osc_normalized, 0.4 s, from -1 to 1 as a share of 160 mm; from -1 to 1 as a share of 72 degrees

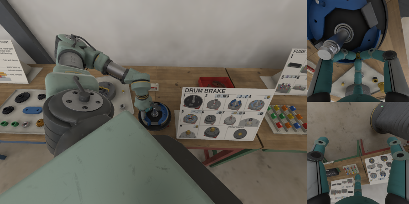R 362 -405 460, 0 0 -100, 0 100 0, 142, tips 0 -82 147, 71 41 147, -71 41 147. L 278 358 80, 0 -1 -100, -71 -70 0, 12, tips 0 15 133, 11 -8 133, -12 -6 133. Base. Head 48 54. Camera 73 55 681, 39 44 -81, 74 -67 0

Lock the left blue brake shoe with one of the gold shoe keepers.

[0.000, -0.002, -0.001, 0.000, 0.000, 0.000, -1.00, 0.000, 0.000, 0.000, 0.000, 0.000, 0.000, 0.000, 0.000, 0.000, -0.004, 0.003, 0.006, 0.000, 0.000, 0.000, 0.68, 0.000, 0.103, 0.045, 0.106, -0.106, 0.073, -0.133, -0.038, 0.065, 0.000, 0.000, 0.000, 0.000, 0.000]
